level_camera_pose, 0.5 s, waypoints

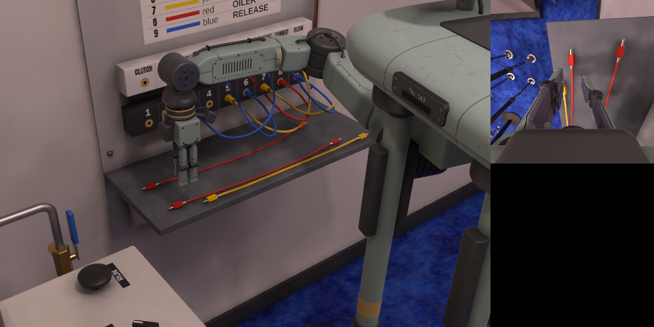R -147 748 1164, -2 100 -2, -55 0 84, 31. Base. Camera 1637, 0 53 85, 100 1 0
R463687541498600498445500584031 B500500500

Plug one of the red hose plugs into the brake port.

R462694540497600498441500581030
